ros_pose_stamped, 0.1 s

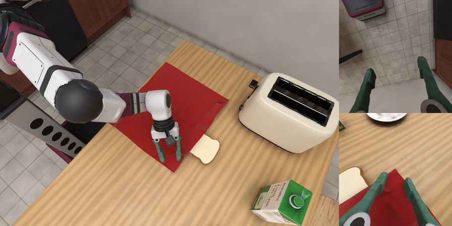R 90 -655 57, -40 -47 -78, -62 77 -14, 40. L 562 212 86, 0 0 -100, 0 100 0, 100. Camera -46 -757 730, 36 27 -89, 58 -82 -1
right_pose: {position: {x: 0.0900, y: -0.6551, z: 0.0570}, orientation: {x: 0.293, y: -0.897, z: 0.173, w: 0.282}}
right_gripper: {position: 0.0395}
left_pose: {position: {x: 0.5622, y: 0.2118, z: 0.0864}, orientation: {x: 0.000, y: -1.000, z: 0.000, w: 0.000}}
left_gripper: {position: 0.1000}

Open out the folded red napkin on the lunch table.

right_pose: {position: {x: 0.0895, y: -0.6518, z: 0.0543}, orientation: {x: 0.358, y: -0.868, z: 0.192, w: 0.286}}
left_pose: {position: {x: 0.5622, y: 0.2117, z: 0.0865}, orientation: {x: 0.000, y: -1.000, z: 0.000, w: 0.000}}
